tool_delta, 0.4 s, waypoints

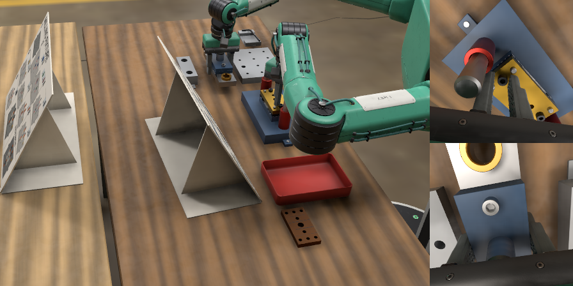R 62 930 1614, -1 100 0, -97 -1 -24, 56. L 234 872 1341, 0 100 0, -79 0 61, 19. Camera 958, 3 61 79, 100 -5 0

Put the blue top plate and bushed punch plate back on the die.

R500499492500500500490 L499500499500500395500
